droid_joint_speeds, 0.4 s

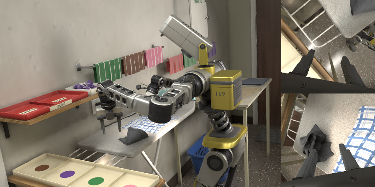R joints 64 22 -69 116 -120 71 58, 394 81 985, 24 59 -77, 53 -74 -41, 48. L joints 99 102 -85 114 101 -93 -36, 314 443 1030, 13 -16 -98, -76 -65 1, 60. Torso joints 421. Base. Camera -568 1483 1513, 55 -80 -24, -84 -54 -10

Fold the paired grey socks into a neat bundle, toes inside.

[-0.19, -0.14, 0.08, -0.13, -0.01, -0.07, 0.46, 0.56, 0.00, 0.00, 0.00, 0.00, 0.00, 0.00, 0.00, 0.46, 0.000, 0.000, 0.000, 0.000]
